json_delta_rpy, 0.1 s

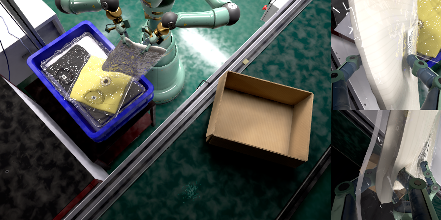R 397 -119 622, 52 33 -79, -85 15 -50, 0, tips 0 -5 94, 0 1 96. L 393 -70 581, 33 -66 -67, -91 -4 -41, 36, tips 0 26 96, 0 -20 97. Camera 974 -11 1486, -33 4 -94, 2 100 4

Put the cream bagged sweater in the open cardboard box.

{"left": {"grip": 0.21, "thumb": {"thumb_x": 0.0, "thumb_y": -1.4, "thumb_z": 0.0}}}
